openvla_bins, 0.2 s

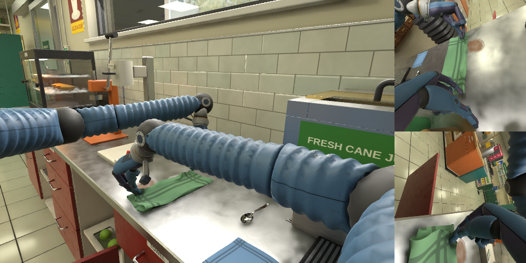R -191 184 713, 9 78 61, -98 -3 18, 0, tips 16 32 144, 15 45 143, 7 39 71, -9 36 57. L -14 122 927, -3 87 49, 11 -49 87, 38, tips 15 -4 143, 15 -79 142, 6 -34 80, -9 -31 71. Camera 1301, 1 -96 -27

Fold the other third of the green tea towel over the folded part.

127 130 129 126 124 127 0 128 128 128 128 128 128 128 128 128 128 128 128 128 127 132 128 128 128 83 128 128 128 128 128 128 128 128 128 128 128 128
